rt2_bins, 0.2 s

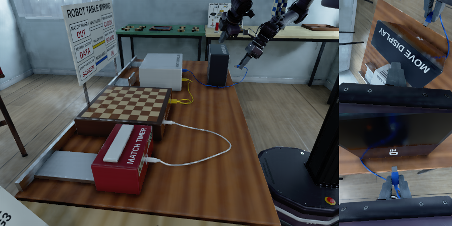R 417 -118 856, 50 2 -87, 3 -100 0, 14. L 535 -77 993, 25 -53 -81, -35 73 -59, 0. Base. Camera 630 1035 1216, 12 -86 -50, -99 -14 -1

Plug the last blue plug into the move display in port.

0 131 128 125 128 128 128 255 129 127 125 128 128 128 255 128 128 128
